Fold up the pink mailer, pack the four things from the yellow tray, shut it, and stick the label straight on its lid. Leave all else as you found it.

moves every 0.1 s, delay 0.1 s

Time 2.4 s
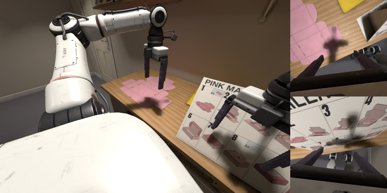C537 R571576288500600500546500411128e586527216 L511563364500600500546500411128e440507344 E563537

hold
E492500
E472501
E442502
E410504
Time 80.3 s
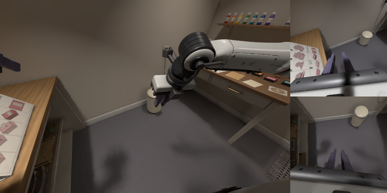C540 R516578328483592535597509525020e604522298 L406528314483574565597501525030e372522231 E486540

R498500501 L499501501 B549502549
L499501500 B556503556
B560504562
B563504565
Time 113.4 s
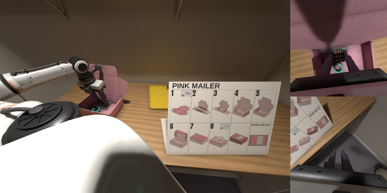C538 R599579250526592529558509419020e606523160 L432600367505598520596500474047e386538291 E554538

L516465496500499500500
L530473493e505497518
L543486490499499501500e509499529
L551495488498499501500
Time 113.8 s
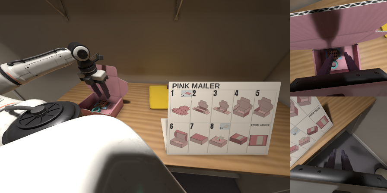C538 R599579250526592529558509419020e606523160 L445588364504598520597501475047e388537300 E554538

L553499487498499500500
L554499487499499500500
L554499487499499500500
L554499487498499500500
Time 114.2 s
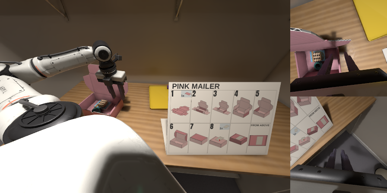C538 R599579250526592529558509419020e606523160 L469588358503598518597501477047e398535319 E554538

L554500487498498500500
L554500490
L554500499500499499500
L552500509501498499500
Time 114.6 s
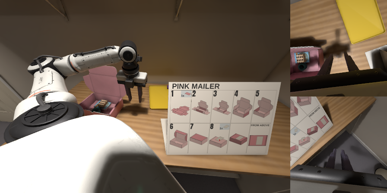C538 R599579250526592529558509419020e606523160 L493587355502599517598502479047e418537339 E554538

L547502522502498499500
L541504534504499499500
L537505542505499499500
L534505546506499498500
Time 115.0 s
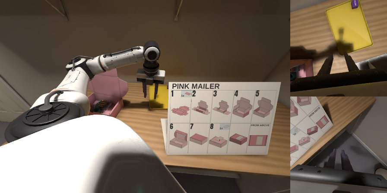C538 R599579250526592529558509419020e606523160 L512589368502598521598502482047e438541348 E554538

L532505548506499498500e530502508
L532505548506499498500e532499507
L533504548506499498500
L533504547507498498500
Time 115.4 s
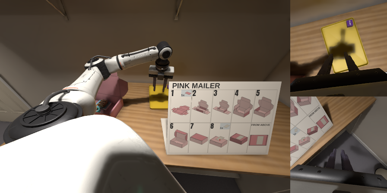C538 R599578250526592529558509419020e606522160 L527590389503596528599501484047e454542351 E554538

L533504547507498498500
L532504548506499498500
L532503548506499499500
L530503546507499499500
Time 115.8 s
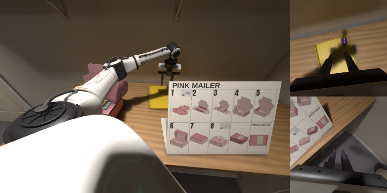C538 R599578250526592529558509419020e606522160 L542593409504594534599501487047e474542351 E554538

L524502537506499499500
L516501527505500499500
L508499516504500499500
hold
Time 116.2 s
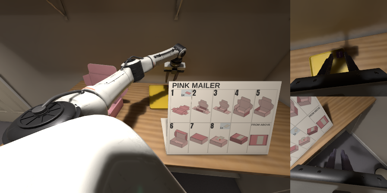C538 R599578250526592529558509419020e606522160 L550594420504592539599501488047e489541347 E554538

L499499503
hold
hold
L499501500
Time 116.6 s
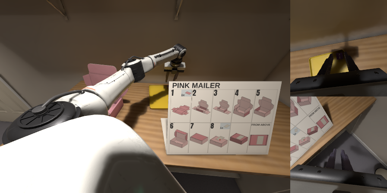C538 R599578250526592529558509419020e606523160 L549593421504591540599500488047e488541347 E554538

L498509496500501500500
L497518492
L498519494500501500500e488507503
L499516497
